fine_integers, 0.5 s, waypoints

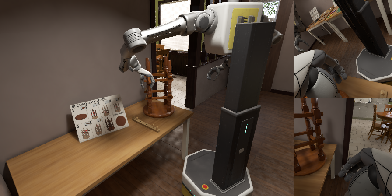R 390 -259 928, -9 50 -86, 99 17 0, 44, tips 14 21 134, 25 81 136, 6 81 135, -12 81 131. L 365 437 989, 6 -3 -100, 39 92 0, 44, tips 14 -20 134, 25 -80 135, 6 -81 135, -11 -81 131. Base. Camera -745 968 1411, 83 -39 -39, -44 -89 -4
38990,-25907,92814,-17361,-20647,-4693,4370,1368,2071,13394,2532,8070,13561,610,8053,13524,-1155,8123,13125,36544,43695,98944,6116,30120,-240,4427,1355,-2022,13449,2475,-8030,13530,640,-8109,13536,-1141,-8098,13097,0,0,0

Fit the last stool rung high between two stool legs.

39005,-25906,92813,-17358,-20643,-4694,4404,1378,2034,13394,2473,8064,13589,609,8056,13520,-1153,8126,13121,37759,43192,98981,6039,29634,-434,4423,1347,-1966,13446,2473,-8035,13528,637,-8114,13532,-1111,-8203,13195,-4,1,2
